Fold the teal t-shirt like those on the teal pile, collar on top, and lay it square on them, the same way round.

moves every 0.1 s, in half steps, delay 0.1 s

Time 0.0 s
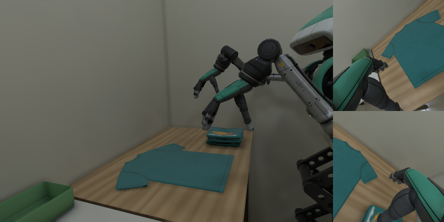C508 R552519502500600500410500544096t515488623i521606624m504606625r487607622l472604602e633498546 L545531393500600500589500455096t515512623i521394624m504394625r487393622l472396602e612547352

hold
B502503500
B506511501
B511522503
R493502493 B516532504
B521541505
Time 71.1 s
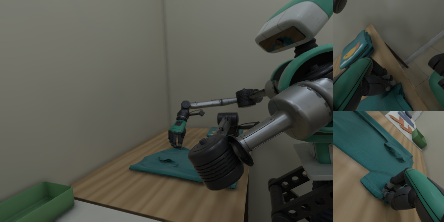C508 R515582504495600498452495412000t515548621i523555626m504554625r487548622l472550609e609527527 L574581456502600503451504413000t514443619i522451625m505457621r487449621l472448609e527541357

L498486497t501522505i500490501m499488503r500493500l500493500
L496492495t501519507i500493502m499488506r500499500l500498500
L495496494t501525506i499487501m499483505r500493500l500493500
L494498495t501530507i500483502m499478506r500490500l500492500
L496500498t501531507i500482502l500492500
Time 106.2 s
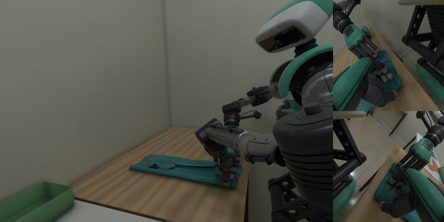C508 R567578441498600493468492406029t515524625i521569625m504569625r487570622l472571609e627526532 L548579406504600507449509415029t514475624i521431625m504431625r487431622l472429609e547518303

hold
hold
hold
R502504499497498502500 L501502502502500499500
R502512496494498505500 L501510502505498496500
R499518496494498505500 L501514502505498496500
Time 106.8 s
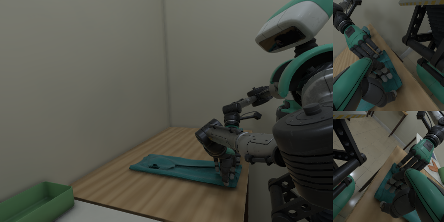C508 R567579441497599490469490406029t515524625i521569625m504569625r487570622l472571609e628526532 L549580407505599509449510414029t514475624i521431625m504431625r487431622l472429609e547518303

R500516497 L501512502
R502512499 L501510502
R500510500 L500508500
R499506498 L500506500
L500506500t501501500
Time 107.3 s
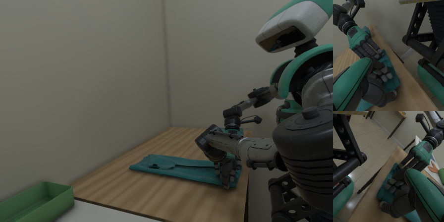C508 R567582440496599489469488406030t515524624i521569625m504569625r487570622l472571609e629528532 L549582407506599510450512414029t514475624i521431625m504431625r487431622l472429609e547519303

R500506500
hold
Lt501501501
L500504500
R500504500t501500500
hold
Lt501502500
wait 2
R500506500503502498500 L502504499498500501500t501502501
R499506498508502494500 L503506500494500505500
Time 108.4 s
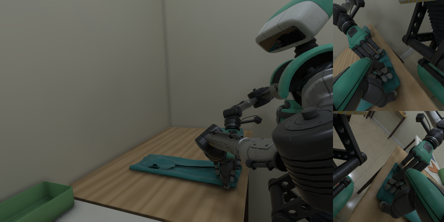C508 R567582441496599489469489406029t515524624i521569625m504569625r487570622l472571609e628528531 L549582407506599510450511414029t515475624i521431625m504431625r487431622l472429609e547519303

R499506498508502494500 L501506502492500503500
Lt502503501i500499500
R500504500t501501500r500496500l500496500 L500504500t501498500i500501500r500504500l500504500
R499502498t501508499i500497500m500498500r500495500l500495500 Lt501490498i500504499m500502500r500505500l500505500
Rt501513497i499494499m500497499 L501504502t502483495i500508498m500504499
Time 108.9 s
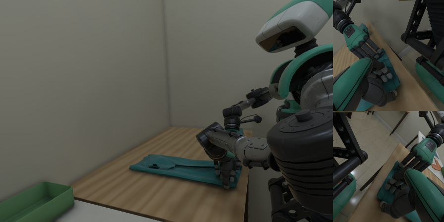C508 R567582440498600494468493405029t515525624i521569625m504569625r487568622l472570609e626528531 L549582407504600506449507414028t515475625i521432625m504431625r487432622l472431609e546520304

R498504497t502519495i499490498m500495499r500497500l500497500 L502502503t502480494i500510498m500505499r500503499
Rt501516495i499490498m500495499r500497500l500497500 L502502503m500504499r500502499l500502500
R499502498m500495499r500497500 L502502503i499505499m500503500r500502500
R499502498i500494499m500496500r500497500l500497500 L502504503t500496499i499505499m500503500r500503500l500503500
R499504498t500505499m500496500r500497500l500497500 Lt500495499m500503500l501503500
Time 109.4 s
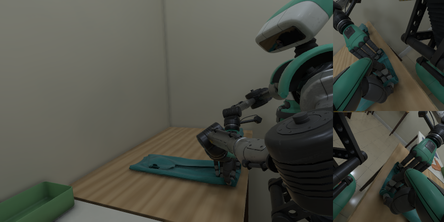C508 R566582439498600493468493406003t516543620i520561624m504562624r487562622l472564609e625529531 L549582408504600506449507414003t517456620i521440623m504437624r487437622l472435609e545521305

R498504497i500494499r500497500 L501502504i500505499r500502500
R498504497t501507498i500494498m500497499r500497500l500497500 L501504504t500494498i500505499m500503500r500502500l500503500
R499504498i500493498m500497499r500497500l500497500 L501504504t500493498i500506499r500502500
R499504498t501508497 Lr500502500l500502500
R498504497 L501504504i500506498m500502499r500502500l500502500
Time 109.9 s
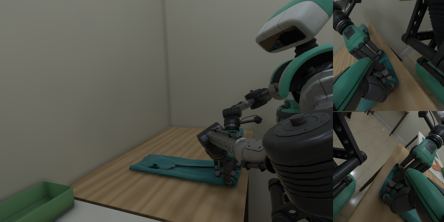C508 R566582438498600493468493406001t516542621i521559624m504559624r487558622l472560609e624529530 L550582409504600506449507414001t516457621i521442624m504440624r487441621l472439609e545521305

R498504497i500493498m501497500 L501504504t501491497i500507498m500503500r500502500
Rt501509497r500499500 Lr500502500l500502500
Rl500499500
Rt501510497i500492498m500497499r500499500 Lt501490496i499508497m500502499r500502500
Rr500499500l500498500 L500502500l500501500
hold
Rt500511496i499492497m500496499r500498500 L500504500
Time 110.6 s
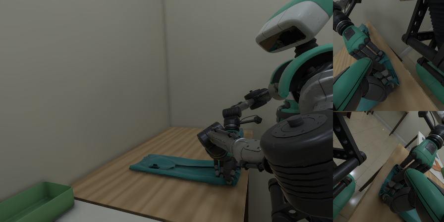C508 R565582438498600493468493406001t517542622i521558625m504558624r487556622l472557609e623530530 L550582409504600506449507414000t516456621i520442624m504443623r487444621l472442609e544522306

R502504499
hold
Ri500491497l500499500
Rt501512495
hold
R500504500
R497498502 L497496502
R492486503i499491497 L494486505498500501500
R489478505503502500500m500496498 L489476505
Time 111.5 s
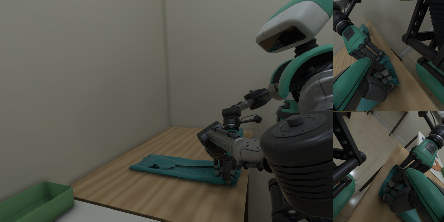C508 R565581438499600494468493406001t517542622i521558625m504558625r487554622l472556609e623529530 L549581410504600505449507414000t516456621i520441624m504443623r487445621l472442609e544522306

R487472507 L489472505
R486468505500504500500r500499500 L487468507500498503500
R485466506500504500500m500496499 L486466508
R481464509 L484464509
R480464510502502499500 L481464509
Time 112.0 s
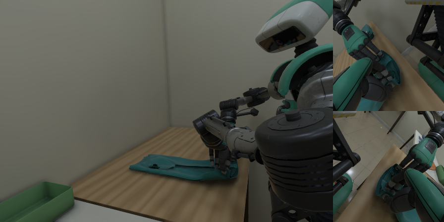C508 R561573440498600495465494406001t516542622i521558625m504557625r487553622l472556609e621526531 L546572412502600505450505414000t516456621i520441624m504443623r487445621l472442609e542520307

R477462512502504499500 L478462511498498501500
R475460513501506502500t501513495m501496498 L474460512498496501500
R471458514501506502500l501499500 L471460514500496500500
R466460515 L467458516500496500500
R461460518500504500500i499490497 L463460517501494502500
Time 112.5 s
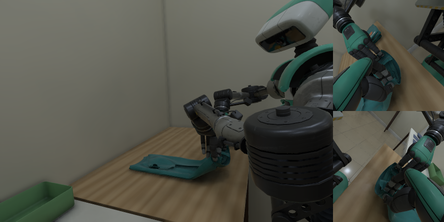C508 R553562444498600496462495408001t516542622i521558625m504557625r487553622l473555609e617523531 L538561415502600505452505412000t516456621i520441624m504443623r487445621l472442609e538520311

R458460521501506502500m500495498 L460460519501494502500
R455462523501506502500 L456460522501494502500
R450462524501506502500e478482496 L453462524501494502500
R448466523501506502500r500499500e475482496 L450466524500494503500
R446468524502506503500i500490496 L449468525500494503500e475494530
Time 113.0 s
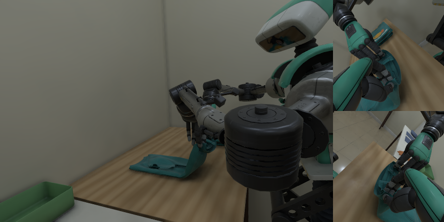C508 R540551450496600497457495410001t516542622i520558625m504557625r487553622l473555609e611519530 L526551421500600505458505410000t516456621i520441624m504443623r487445621l472442609e532520319

R446472524502506503500 L447472526501494502500e478492531
R443474524500508503500 L447476526502494503500
R444482526500508503500 L446482527501492504500
R444486526502506503500 L446486527501492504500
R443490527502508503500 L443492527502492503500
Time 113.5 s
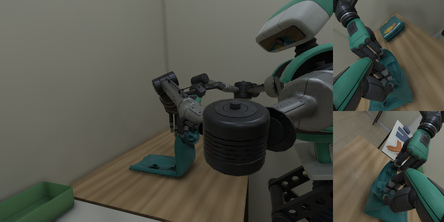C508 R525546457494600498451495413001t516542622i521558625m504557625r487553622l473555609e604517527 L511545429497600506463504407000t516456621i520441624m504443623r487445621l472442609e527519328

R443498527502508503500 L443498527502492503500
R446504527502508503500 L444502526501492504500m501502500
R446508527502510503500 L447508526501492504500
R447514526502510503500 L447514526502490503500
R446520524501510504500 L449520525502490503500t501490496m500502499l500501500e488500528
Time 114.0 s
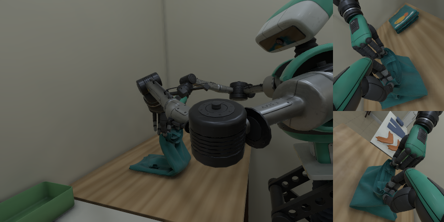C508 R509547464492600500444496417001t516542622i521558625m504557625r487553622l473555609e597517523 L496547436494600507471505405000t516456621i520442624m505443624r487445621l472442609e523520337

R448524523501510504500e479502488 L449524525501490504500i500509497
R449526525502510503500 L450526524501490504500
R450526524502508503500 L452528522501490504500r500501500
R452534522502510503500 L455534520501490504500
R454534521502510503500 L455534520501490504500
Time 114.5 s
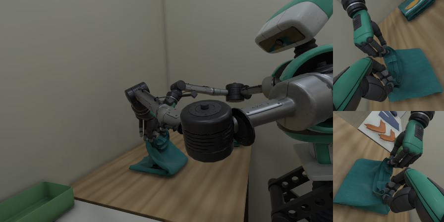C508 R495555471490599502437495422001t516542622i521558625m504557625r487553622l473555609e591519519 L482555442491599507479505402000t516456621i521442624m504443624r487445621l472443609e521521346

R458534521502510503500 L458534521502490503500
R460534519502510503500 L460534519502490503500
R464536519502510503500 L463534517501490504500
R466534515502508503500 L467532516500492503500
R469532515502508503500 L472530516500492503500
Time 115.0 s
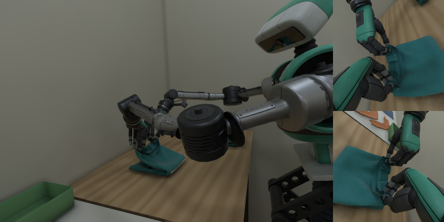C508 R484564476488599505431495428001t516542622i521558625m504557625r487553622l473555609e586522513 L471564447489599506488505401000t516456621i521442624m504443624r487446621l472443609e520524354

R472530513502508503500 L473528514501494504500
R477526512501506502500 L477528512501494502500
R478524511501504502500 L480524510501494502500
R480522507501504502500 L481522509500494503500
R483520507501506502500 L483520507500496503500
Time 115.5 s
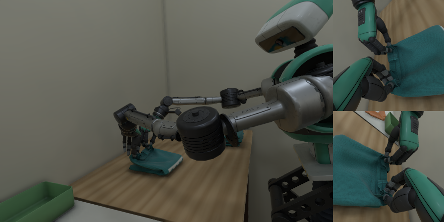C508 R478572480488599507427495432000t515542622i521558625m504557625r487553622l473555609e582525509 L465571451487599506494505400000t516456621i521442624m504443624r487446621l472443609e520526360

R484518509 L485518506501496502500
R489514505501502502500 L491512504
Re497494500 L497506502
hold
hold
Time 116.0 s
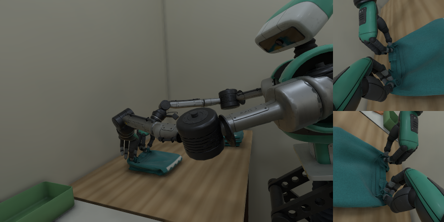C508 R475575481487599508426495433000t515542622i521558625m504557625r487553622l473555609e580525507 L462574452486599506495505400000t516456621i521442624m504443624r487446621l472443609e521527363

hold
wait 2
R506492498 L505492496
R514484495 L513484493500502500500e498490484
R517478493499498498500 L516480491e499488481
R517478493 L517480493499502498500e497492482
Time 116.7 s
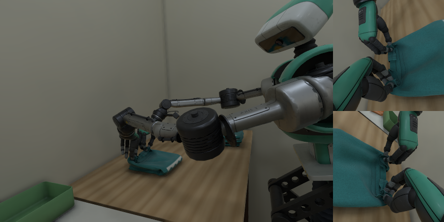C508 R477573480487599507426495433000t515542622i521558625m504557625r487553622l473555609e582523509 L464572451486599506494505400000t516456621i521442624m504443624r487446621l472443609e521526360

R517478490499496498500 L517480493499502498500e497494482
R519480491 L517480493499504498500
R519472491 L517474490
R522476489499498498500 L522476489500504497500
R522472489499496498500 L522472489
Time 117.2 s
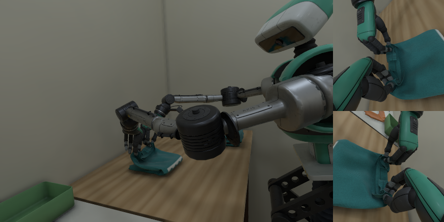C508 R482567478488599506427495432000t515542622i521558625m504557625r487553622l473555609e585522513 L469567449487599506492505400000t516456621i521442624m504443624r487446621l472443609e520524355

R522470489497496500500 L522472489500504497500
R523468491497496500500 L522470489
R526468488499496498500 L525466490499504498500
R528464487499496498500 L526464488499504498500
R528462487499496498500 L528462487500504497500
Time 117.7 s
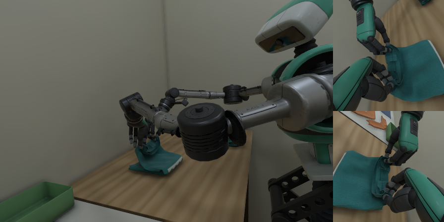C508 R488558475488599505430495429000t516542622i521558625m504557625r487553622l473555609e589519517 L475558446489599506489505401000t516456621i521442624m504443624r487446621l472443609e520522349

R528460487498496497500 L527460486500504497500
R528456487498496497500 L527456486499504498500
R529452486499494498500 L529454486499506498500
R531450485499494498500 L531452485500506497500
R533454484499494498500e510478510 L531452485500506497500e500478483
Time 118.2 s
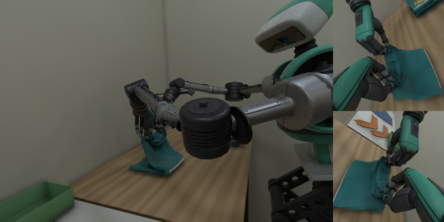C508 R496547471489599503433495426000t516542622i521558625m504557625r487553622l473555609e592516520 L483547442490599506484505401000t516456621i521442624m504443624r487446621l472443609e521519344

R531454485499496498500 L533454484498506497500
R533458484498494497500 L534456485498506497500
R534462485 L535460484
R535466484499494498500 L535466484500506497500
R537472483499494498500 L536474481500506497500
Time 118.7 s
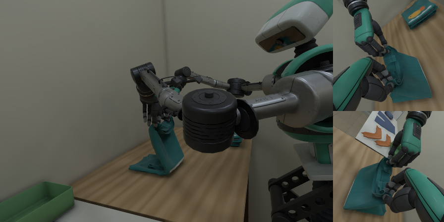C508 R505535467490600501436495423000t516542622i521558625m504557625r487553622l473555609e595511523 L492536437493600506480505402000t516456621i521442624m504443624r487446621l472443609e521514339

R539484482499494498500 L537484483499506498500
R539494482498494497500 L539496482499506498500
R539506482 L539506482500504497500
R540516483499496498500 L539514482499504496500
R539524482499496498500e521506512 L539524482498504497500
